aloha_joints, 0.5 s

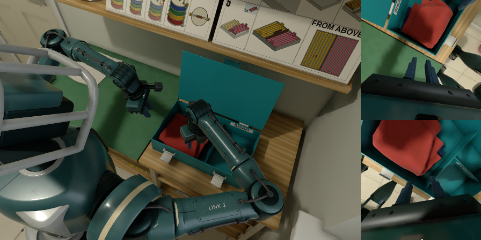R joints 80 47 -81 116 82 -93 9, 413 -172 895, 5 1 -100, 85 -52 4, 46. L joints 98 29 -89 120 85 -83 24, 389 31 964, 22 -14 -96, -91 -39 -15, 22. Torso joints 343. Base. Camera 7 -378 1679, 48 33 -82, 57 -82 1
[1.707, 0.501, -1.549, 2.092, 1.487, -1.451, 0.427, 0.20, 1.394, 0.829, -1.415, 2.029, 1.427, -1.618, 0.162, 0.42, 0.343, 0.000, 0.000, 0.000]

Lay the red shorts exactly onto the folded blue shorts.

[1.700, 0.502, -1.555, 2.094, 1.477, -1.446, 0.429, 0.20, 1.370, 0.801, -1.415, 1.937, 1.374, -1.579, 0.441, 0.42, 0.347, 0.000, 0.000, 0.000]
